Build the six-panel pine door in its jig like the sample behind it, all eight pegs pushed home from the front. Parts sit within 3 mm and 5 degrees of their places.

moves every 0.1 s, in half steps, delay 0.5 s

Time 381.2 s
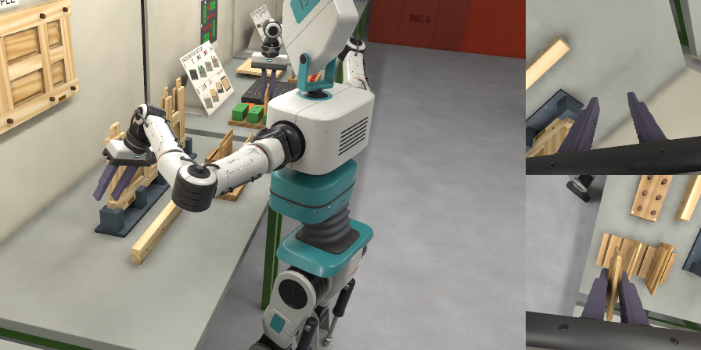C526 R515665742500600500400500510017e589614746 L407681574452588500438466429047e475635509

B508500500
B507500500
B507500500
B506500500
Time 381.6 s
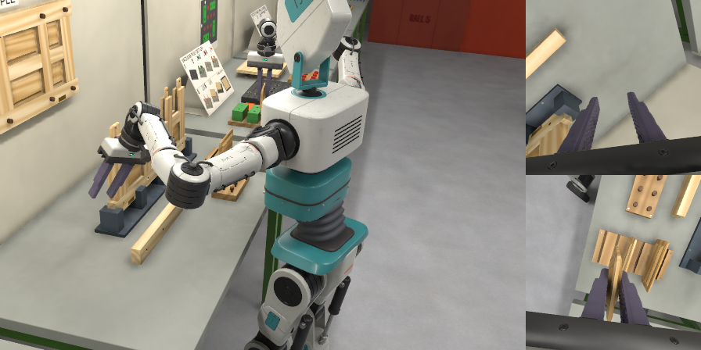C526 R512665745500600500400500510017e586614749 L403681576452588500438466429047e471635511

B505500500
B504500500
B504500500
hold
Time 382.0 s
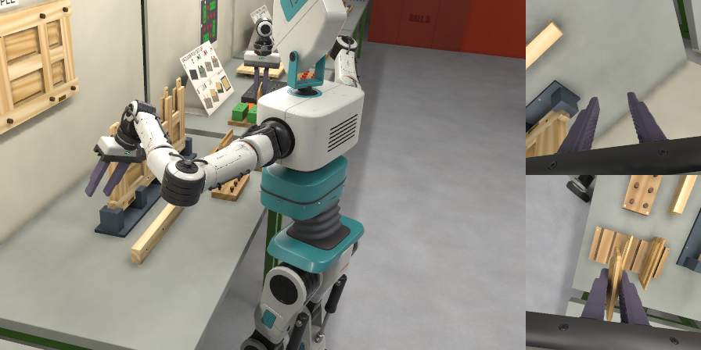C526 R509665746500600500400500510017e583614751 L401681578452588500438466429047e468635513

B502500500
hold
hold
hold
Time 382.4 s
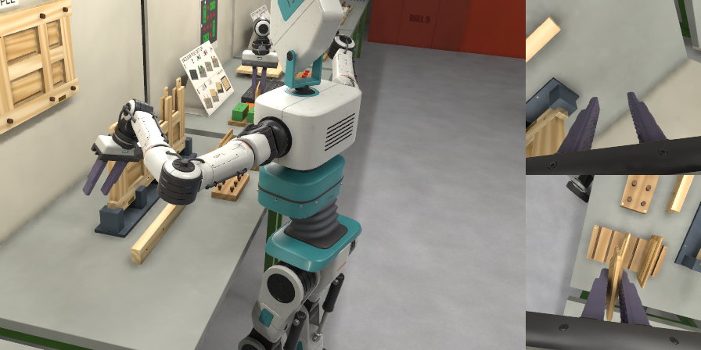C526 R507665748500600500400500510017e581614752 L399681580452588500438466429047e466635515

hold
hold
hold
hold
hold
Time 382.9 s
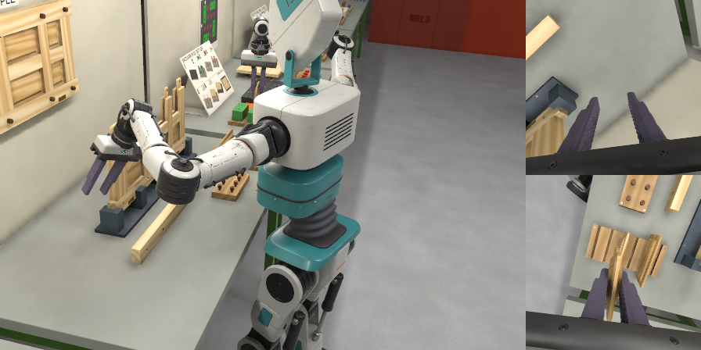C526 R506665748500600500400500510017e580614753 L398681580452588500438466429047e465635515

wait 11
B500500507
B500500520
B500500527
L499500497 B500500522
L500500500 B501500512
B504500516
L500500500 B509500531
R496500498 B513501548
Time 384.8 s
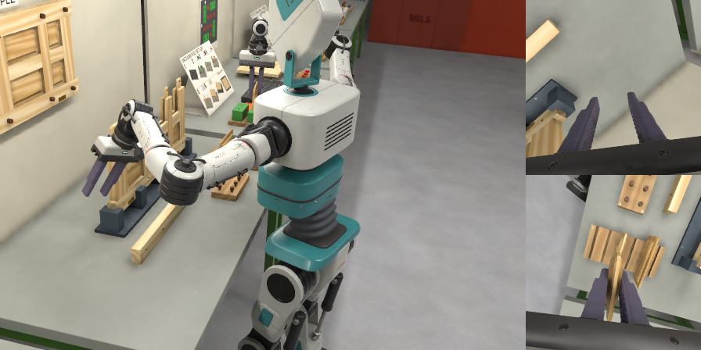C526 R502665746500600500400500506017e573614754 L400681574452588498441466427047e471635511

R495500497 B516501559
L501502498 B517501563
B517501560
B514501552
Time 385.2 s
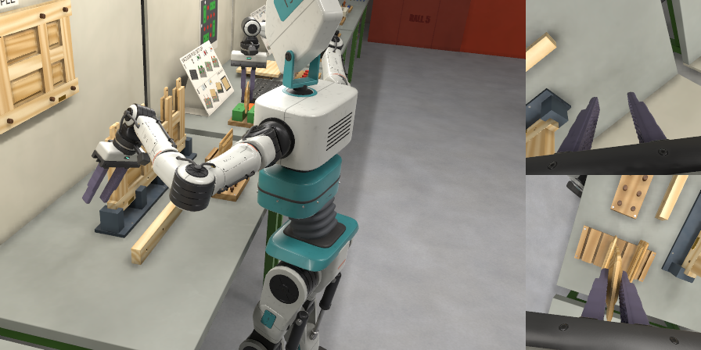C526 R496665744499600500400499502017e568614755 L402681568452588496445466424047e474635509

B510500538
B505500521
R504498502 L501498503
R504498502 L498498504
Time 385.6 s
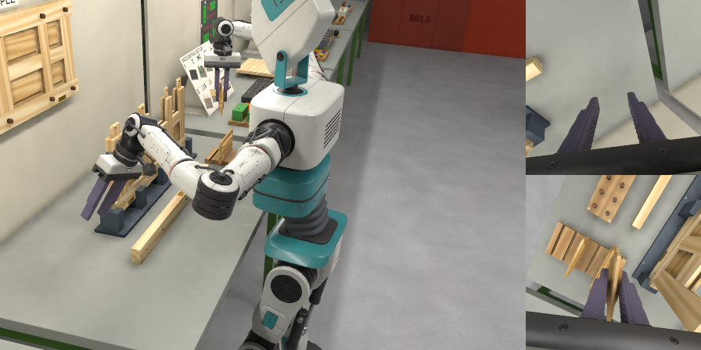C526 R470665736500600500401500485017e540614759 L407681546454588488458466416047e489635500

hold
hold
hold
R488468501500510504500
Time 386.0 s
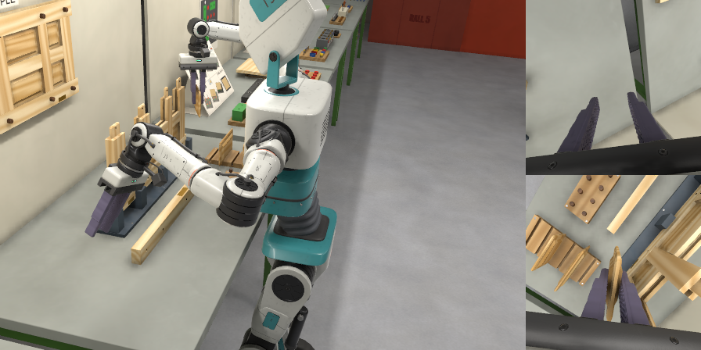C526 R452665727500600500404500473017e519614758 L414681531456588482469466411047e500635495

R477436501502520510500
R466418500504528514500
R456416501502534517500
R446418503500538521500e486460475
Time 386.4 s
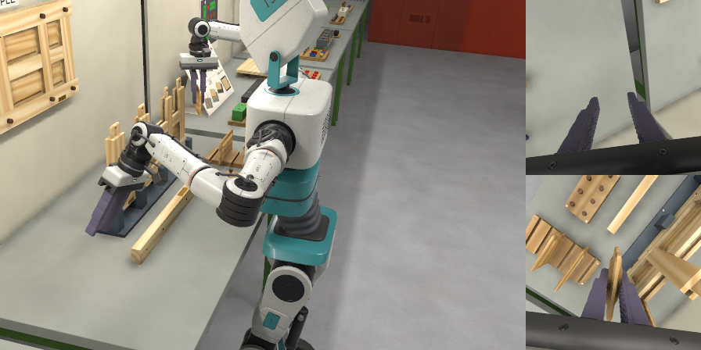C526 R453665728500600500404500473017e520614759 L413681532455588482468466411047e499635496

R441426505499540522500
R441448505498538521500
R447472506499532518500
R468490505499518511500
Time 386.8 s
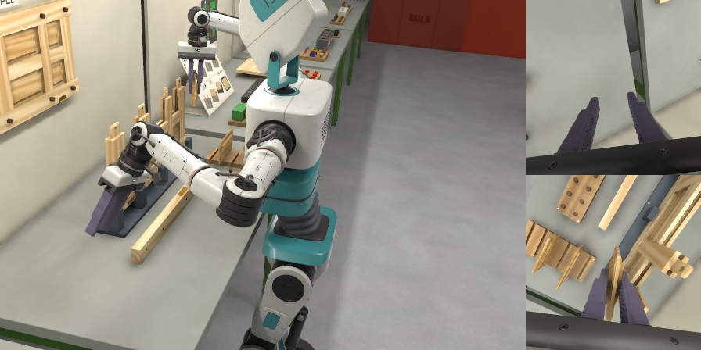C526 R447651728492600502401492489017e517607755 L413681532455588482469466411047e499635496

hold
hold
hold
R500500500
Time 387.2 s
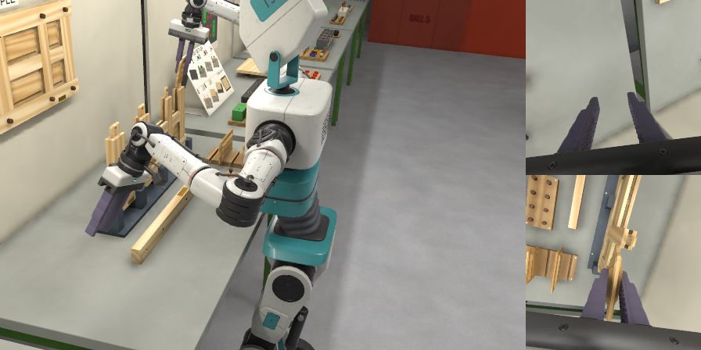C526 R436637728479598504403479515017e514602751 L413681532455588482469466411047e499635496

hold
R498506499500500496500
R497516501498500490500
R495524502497500485500
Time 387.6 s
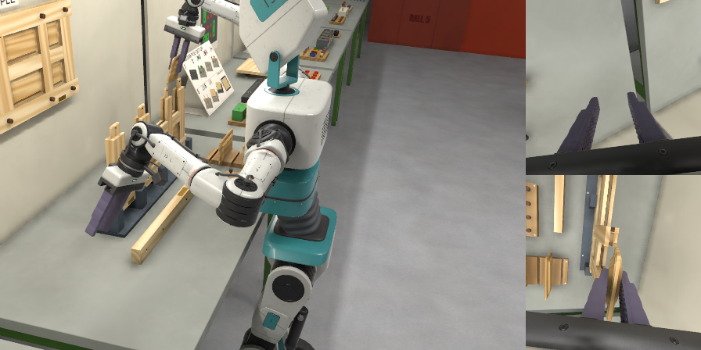C526 R432636729475597506406474523017e513601750 L413681532455588482469466411047e499635496

R492526502495500479500
R492524502494500477500
R491522500494500477500
R493520501496500482500
R497516501498500490500
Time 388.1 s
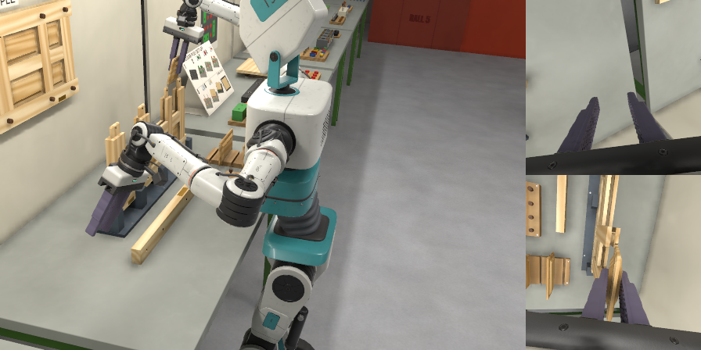C526 R432638729478598505405478523017e511602749 L413681532455588482469466411047e499635496

R499514502
R499512502
R500516500e504500505
R500520500
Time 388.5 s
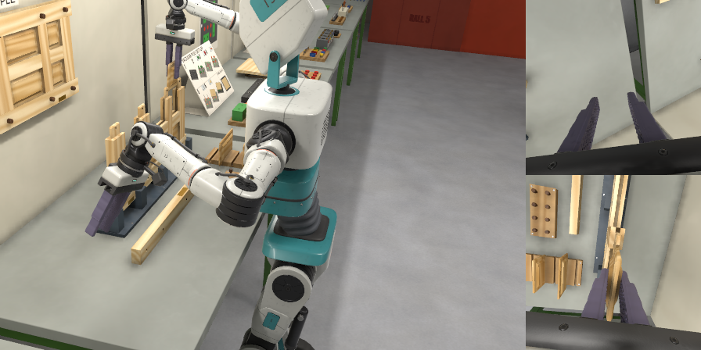C526 R430643729496600501403496524017e502602744 L413681532455588482469466411047e499635496

R500516500
hold
hold
R501500498
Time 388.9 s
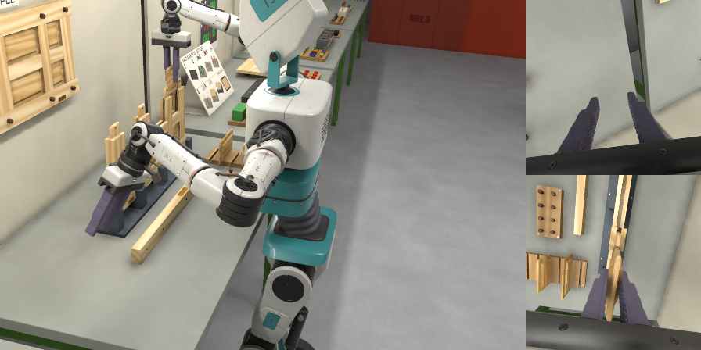C526 R429647730500600500403500524017e499604743 L413681532455588482469466411047e499635496

hold
hold
R499534502
R500566500
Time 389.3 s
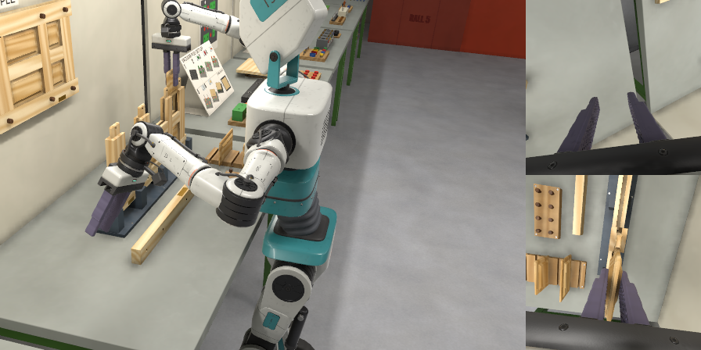C526 R429650730500600500403500524017e500604744 L413681532455588482469466411047e499635496

R499576502
R500568500
R500552500e505516512 L500500500
R500534500e503508506
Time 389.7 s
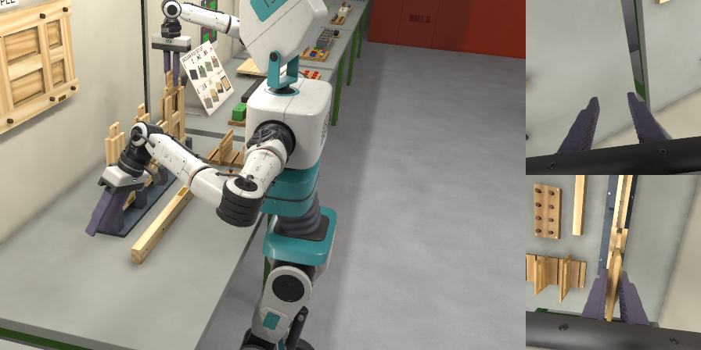C526 R429650729500600500403500524017e500604744 L413681532456588482469466411047e499635496

R500516500e503504504
R500506500
R500504500
hold
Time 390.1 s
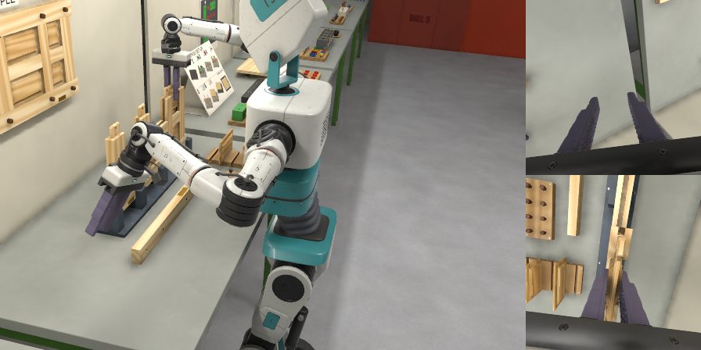C526 R429665730500600500403500524017e501611748 L413681532456588482469466411047e499635496

R500504500500500500520
hold
hold
hold
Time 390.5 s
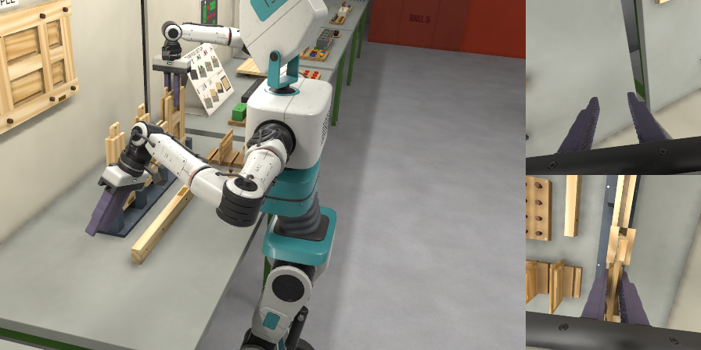C526 R429669730500600500403500524017e501612749 L413681532455588482469466411047e499635496

hold
hold
R500494500
R500462500
R500426500
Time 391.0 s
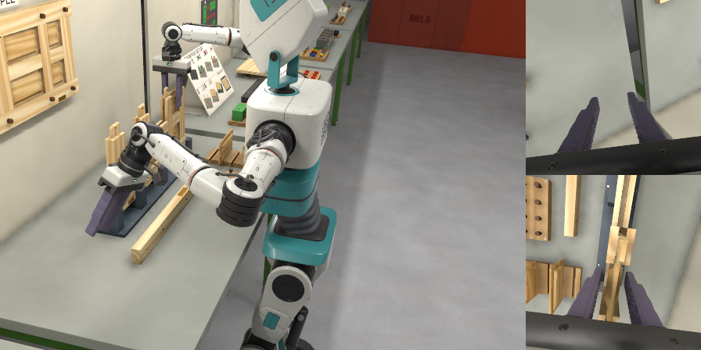C526 R429670730500600500403500524037e501612749 L413681532456588482469466411047e499635496

R504404500
R512406502498500499500
R548446512493500501500e539482516
R582492521487500502500e583510553
R599524528486500504500
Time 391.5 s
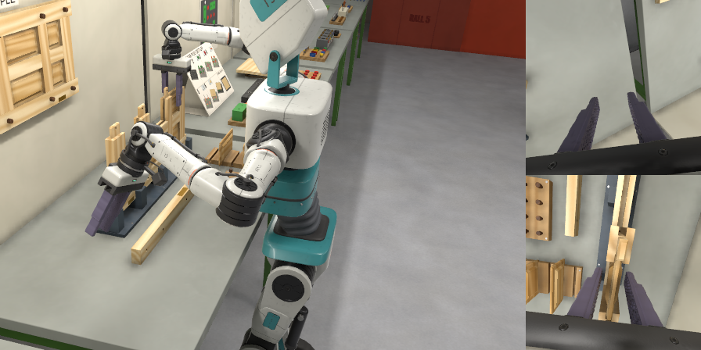C526 R429664730500600500403500524037e501609748 L413681532456588482469466411047e499635496

R598542525487500502500
R592554522488500501500
R589558520488500501493
R588560522486500501500
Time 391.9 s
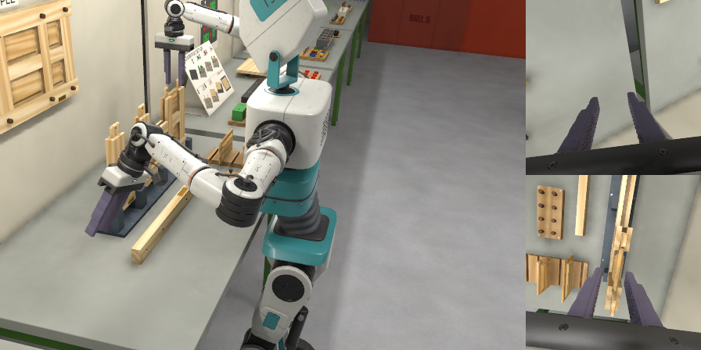C526 R434649731499600498403500524037e504605747 L413681532456588482469466411047e499635496

R588564522486500501500
R584568520488500501500
R582570521491500500500
R580572520491500500500
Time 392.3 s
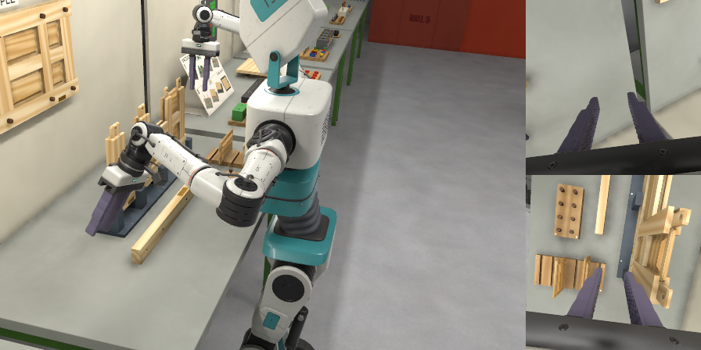C526 R457658737496599488403499524037e531619763 L413681532456588482468466411047e499635496

R576574518490500502500
R572576518490498502500e582568474
R567578518490498502500e569564469
R556576514491500500500
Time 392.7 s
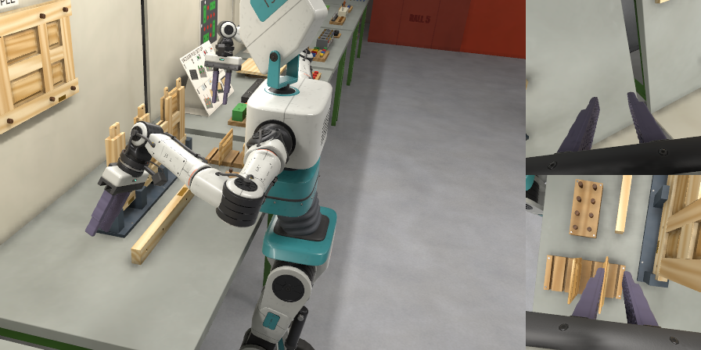C526 R474671741494598479403499524030e547631766 L413681532455588482468466411047e499635496

R544566510494500499500
R524538506
R508512502
hold
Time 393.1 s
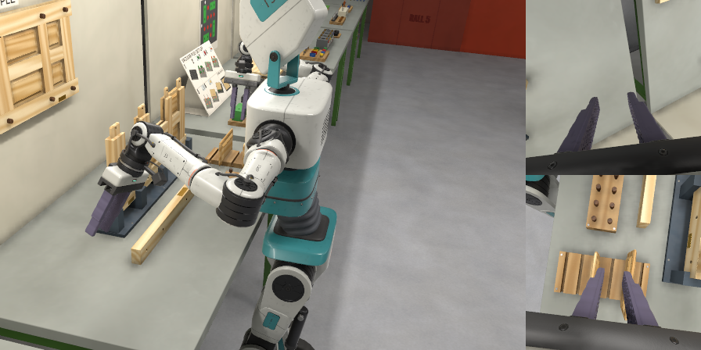C526 R491687745492596472403499523030e567647762 L413681532455588482469466411047e499635496

hold
R499518502
R499536502
R500542500e507508495
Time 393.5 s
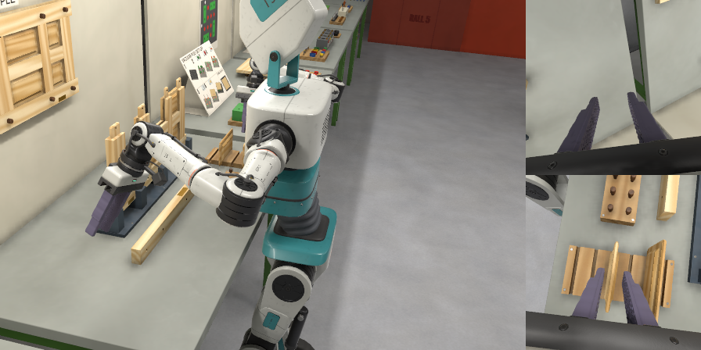C526 R500700748492594467403500523030e577655757 L413681532455588482469466411047e499635496

R500542500e505508496
R500542500e505506496
R500542500
R500542500
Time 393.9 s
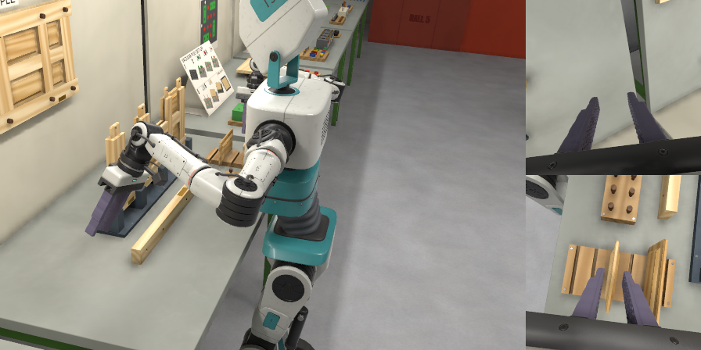C526 R500703748492594467403500523030e578654756 L413681532455588482469466411047e499635496

R502538501
R502522501
R500508500
hold
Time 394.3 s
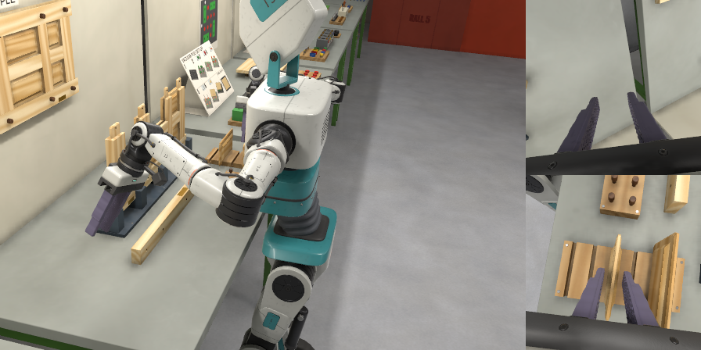C526 R500712748493594467403500523030e579656756 L413681532455588482469466411047e499635496

R500500500500500500470
hold
hold
hold
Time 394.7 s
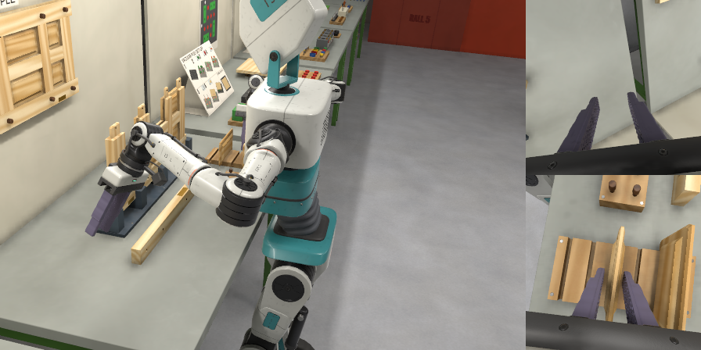C526 R500719748493594467403500523030e579655755 L413681532455588482469466411047e499635496

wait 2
R500496500
R500480500
R500460500
R500446500e497506501
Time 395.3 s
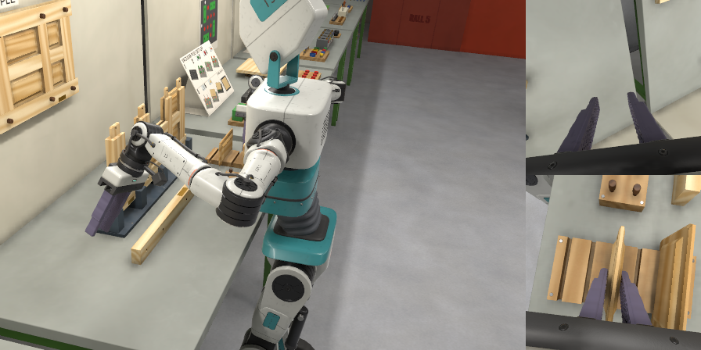C526 R500719748492594467403500523018e579655755 L413681532456588482469466411047e499635496

R498436499
R498426499
R500422500
R500428500
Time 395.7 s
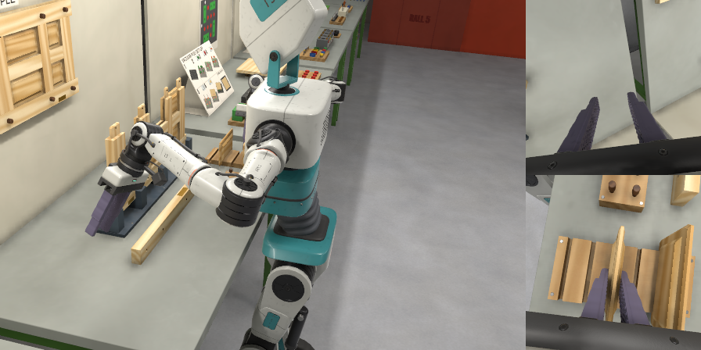C526 R500718748492594467403500523017e579655755 L413681532456588482469466411047e499635496

R500442500
R500466500
hold
hold
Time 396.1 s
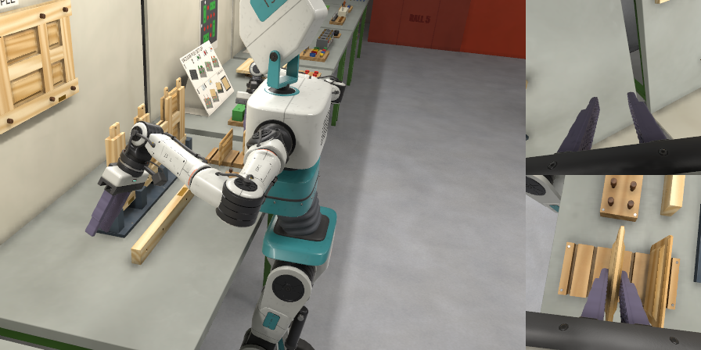C526 R500701748492594467403500523017e577654757 L413681532455588482469466411047e499635496

hold
hold
R482474479501500503500
R464448458500500504500
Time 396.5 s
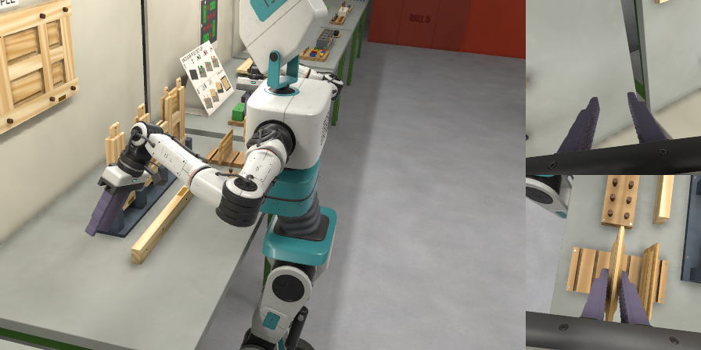C526 R500691748492594467403500523017e575653758 L413681532455588482469466411047e499635496

R452438442500500504500
R447438433500500504500
R444440431501500507500
R442444430
R441446428499500506500
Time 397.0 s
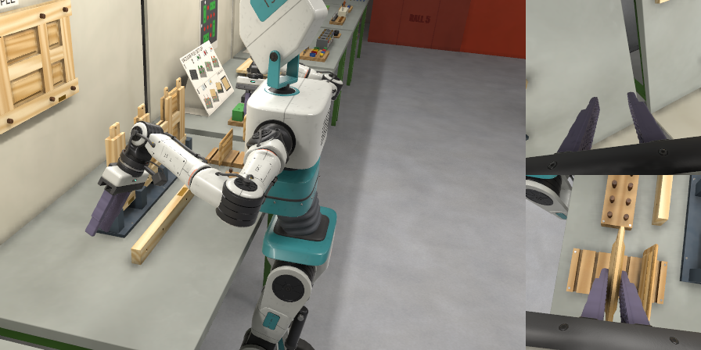C526 R497687745491594468403499523017e572650760 L413681532455588482469466411047e499635496

R440448425499500506500
R439450424499500506500
R438454426499500506500
R438454426501500507500e428438491
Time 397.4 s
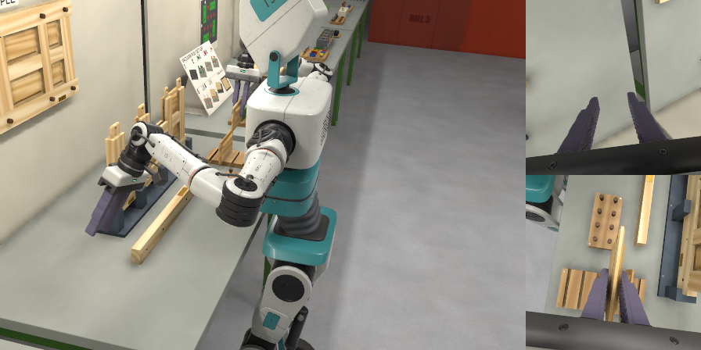C526 R487676732488594469403496523017e563643764 L413681532455588482469466411047e499635496

R438454426501502507500
R438456426501500507500
R436458425499500506500
R434460424499500506500
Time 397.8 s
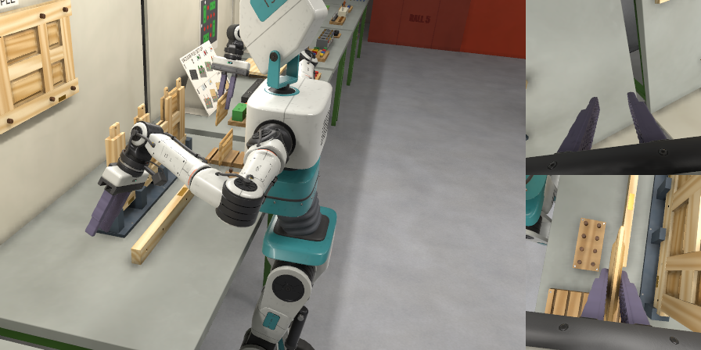C526 R474664716485594469403492523017e547631766 L413681532455588482469466411047e499635496

R435462422501500507500e431446456
R435462422501500507500e434446449
R434462424501500507500
R433466426501500507500
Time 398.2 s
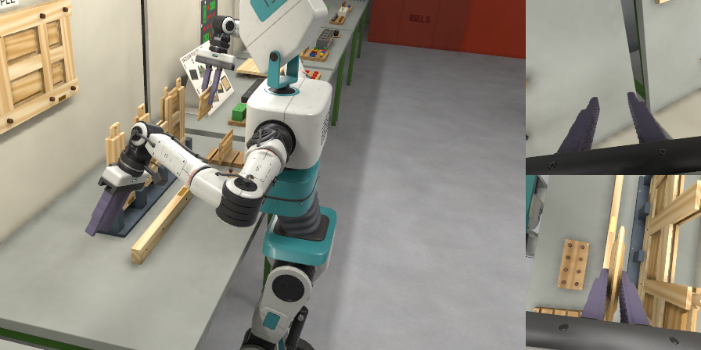C526 R461654699481594470403488523017e530617762 L413681532455588482469466411047e499635496

R431468425501502507500
R431468425501502507500
R430472424501500507500e447472426
R427478425500500509500e450478423
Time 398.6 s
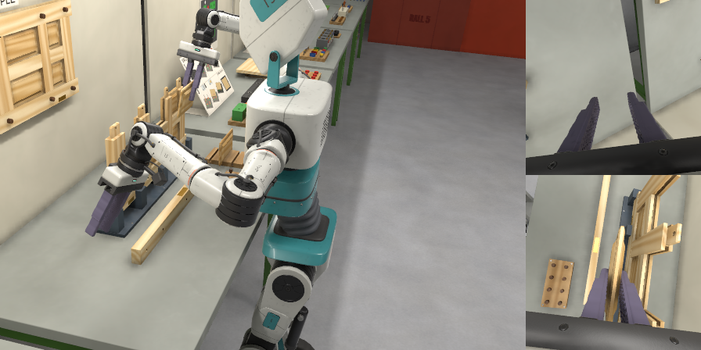C526 R445645680478593471404484523017e509603749 L413681532456588482469466411047e499635496

R428482427500500509500e451486422
R432490436501500507500e456494426
R439500449501500507500e463500437
R462502473
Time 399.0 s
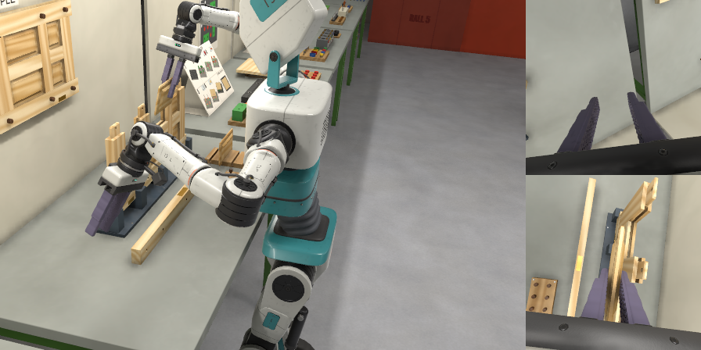C526 R432639665474592472405480523017e498597737 L413681532456588482469466411047e499635496

R488500493
hold
hold
hold
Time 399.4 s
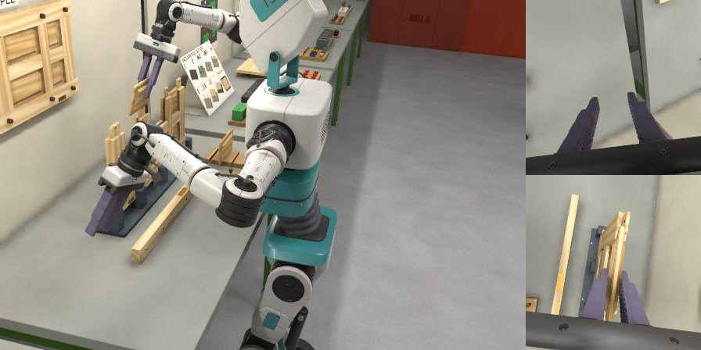C526 R415635647470591472406476523017e485594716 L413681532455588482469466411047e499635496

hold
R497510501499500493500
R495520502497500485500
R493526501495500479500
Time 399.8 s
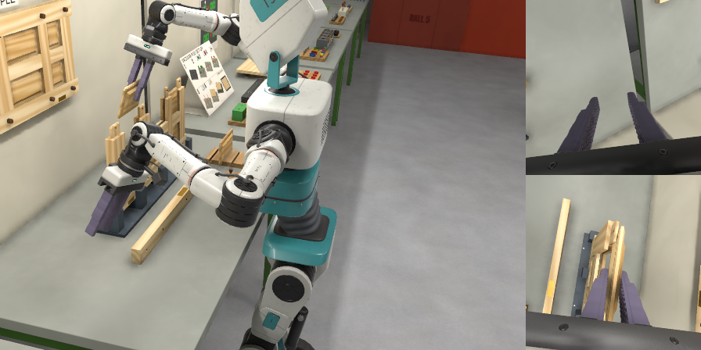C526 R412635645468591472406474523017e485594715 L413681532455588482469466411047e499635496

R492524502493500478500
R492522502494500477500
R492520502495500479500
R493518501498500487500
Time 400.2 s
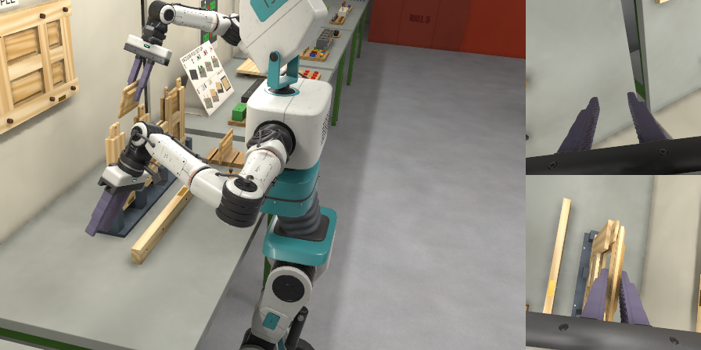C526 R412636645470591472406476523017e484595714 L413681532455588482469466411047e499635496

R498514499
R500514500
R499514502500500500500
R499516502
